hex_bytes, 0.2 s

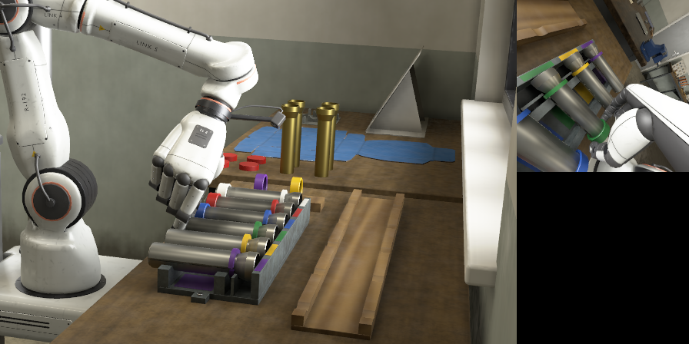R -115 445 1479, -26 94 24, -20 19 -96, 30, tips 22 31 177, 22 101 178, 9 64 89, -15 61 80, -31 59 73. Camera 495, 1 23 97, 100 -5 0

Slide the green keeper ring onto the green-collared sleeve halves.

81D7F67F4800800800E41800800800800800800800800800800800800800800800
